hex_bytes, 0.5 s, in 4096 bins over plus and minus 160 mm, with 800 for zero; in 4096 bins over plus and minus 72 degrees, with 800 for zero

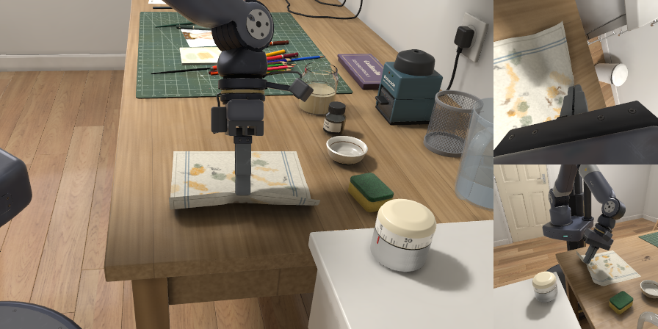R 15 418 604, 4 88 -47, 7 -48 -88, 1. Camera 1229, 3 53 85, 100 -5 0

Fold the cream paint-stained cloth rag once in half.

7F774768A6F7802800FFF
